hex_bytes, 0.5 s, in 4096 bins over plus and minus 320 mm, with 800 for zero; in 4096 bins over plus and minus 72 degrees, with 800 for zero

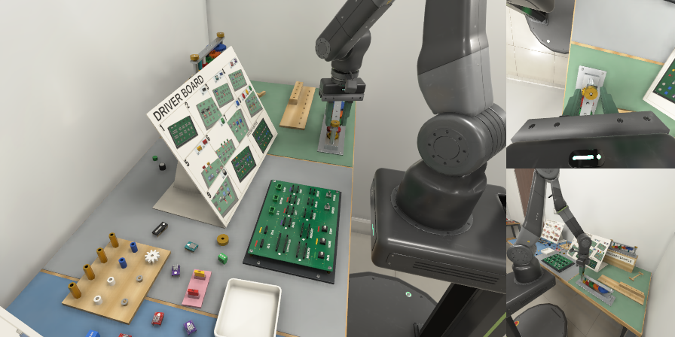R 239 477 828, 0 100 0, -100 0 -5, 35. Camera 1372, 0 62 79, 100 -1 0

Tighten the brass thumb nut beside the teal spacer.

8007FE8017FE7F6730FFF
